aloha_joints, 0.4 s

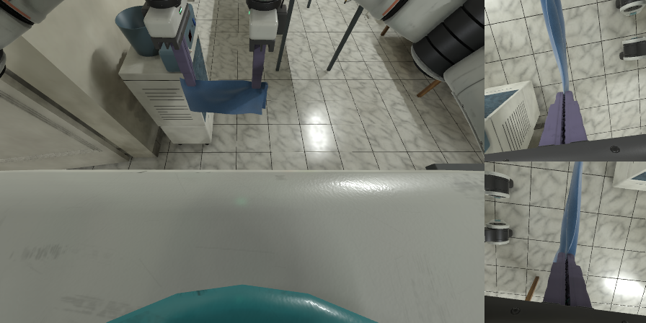R joints 89 12 -76 75 86 -103 -26, 508 -38 946, -1 0 -100, 100 -3 -1, 2. L joints 90 28 -77 83 88 -103 -37, 516 142 946, 0 0 -100, -100 3 0, 2. Torso joints 314. Base. Head 0 66. Camera 129 0 1260, 41 0 -91, 0 -100 0
[1.563, 0.491, -1.350, 1.456, 1.538, -1.789, -0.642, 0.02, 1.556, 0.213, -1.332, 1.311, 1.500, -1.802, -0.450, 0.02, 0.314, 0.000, 0.000, 0.000, 0.001, 1.150]

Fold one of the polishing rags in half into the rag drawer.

[1.564, 0.487, -1.351, 1.454, 1.538, -1.790, -0.639, 0.00, 1.556, 0.216, -1.331, 1.313, 1.500, -1.802, -0.452, 0.01, 0.314, 0.004, 0.000, -0.083, 0.001, 1.150]
